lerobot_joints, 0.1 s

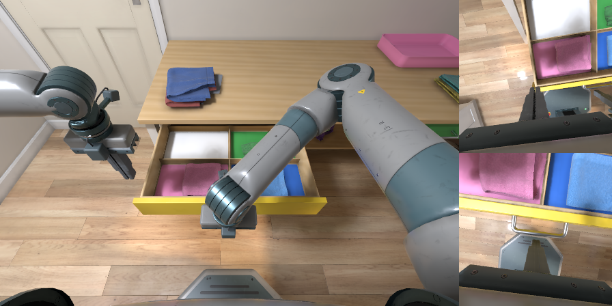R joints 84 5 -116 135 62 -80 135, 315 3 685, 8 0 -100, -1 -100 0, 0. L joints 103 59 -107 137 90 -81 77, 422 276 831, 0 0 -100, 0 -100 0, 2. Torso joints 583. Base. Head 0 52. Camera 130 2 1301, 61 0 -79, 0 -100 0
{"right_j1.pos": 83.7, "right_j2.pos": 5.4, "right_j3.pos": -116.3, "right_j4.pos": 135.3, "right_j5.pos": 62.3, "right_j6.pos": -79.6, "right_j7.pos": 135.5, "right_grip.pos": 0, "left_j1.pos": 102.7, "left_j2.pos": 59.3, "left_j3.pos": -107.0, "left_j4.pos": 137.4, "left_j5.pos": 89.7, "left_j6.pos": -80.9, "left_j7.pos": 77.0, "left_grip.pos": 2, "t1.pos": 583.3, "forward.pos": 0.0, "left.pos": 0.0, "turn_left.pos": 0.0, "pan.pos": 0.1, "tilt.pos": 52.1}

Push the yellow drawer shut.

{"right_j1.pos": 84.2, "right_j2.pos": 6.4, "right_j3.pos": -116.7, "right_j4.pos": 134.2, "right_j5.pos": 61.7, "right_j6.pos": -79.1, "right_j7.pos": 133.7, "right_grip.pos": 0, "left_j1.pos": 102.7, "left_j2.pos": 59.3, "left_j3.pos": -107.0, "left_j4.pos": 137.3, "left_j5.pos": 89.7, "left_j6.pos": -80.9, "left_j7.pos": 77.0, "left_grip.pos": 5, "t1.pos": 583.3, "forward.pos": -0.1, "left.pos": 0.0, "turn_left.pos": 0.0, "pan.pos": 0.1, "tilt.pos": 52.0}
